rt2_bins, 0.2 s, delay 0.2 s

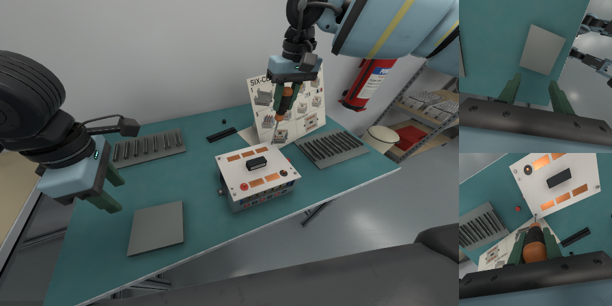R 557 -223 250, -2 0 -100, -1 100 0, 29. L 371 195 193, -1 0 -100, -98 -21 1, 52. Base. Head -9 47. Camera 185 -12 477, 67 -10 -73, -15 -99 0

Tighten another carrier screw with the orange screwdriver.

0 129 129 128 130 129 40 255 128 128 128 128 128 128 134 128 128 128 128 128
